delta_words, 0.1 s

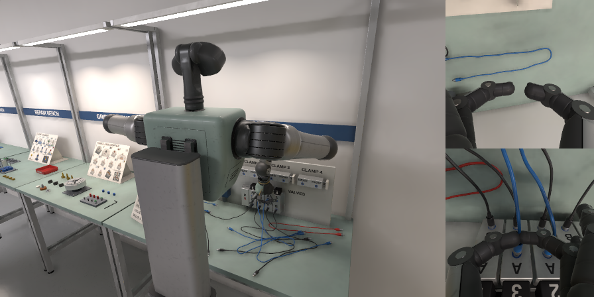R 196 687 1145, 9 97 24, -93 0 36, 0, tips 0 -8 129, 23 77 146, 0 5 131, -23 78 145. L -344 590 1380, 5 100 4, -67 0 75, 11, tips 0 15 129, 23 -101 130, 0 -14 131, -23 -101 130. Base. Camera 793, -2 31 95, 100 5 0

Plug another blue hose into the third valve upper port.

R right 6 up 3 away 6 tipaway 0t500511492i500499500m500480485r500499500 L right 0 open 1t500501500i500498499m500500500r500498499
